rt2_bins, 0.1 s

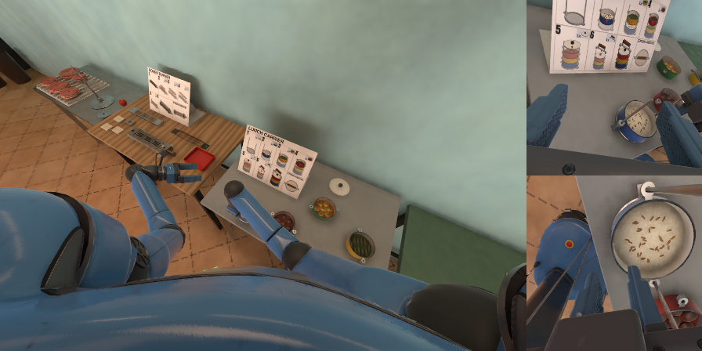R 394 161 954, 0 0 -100, 91 -41 0, 30. L 508 378 1087, 44 -79 -43, -75 -58 31, 94. Base. Camera 100 10 1758, 54 7 -84, 14 -99 0

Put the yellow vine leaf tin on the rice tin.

0 127 125 135 128 128 128 175 128 128 128 128 128 128 0 128 128 128
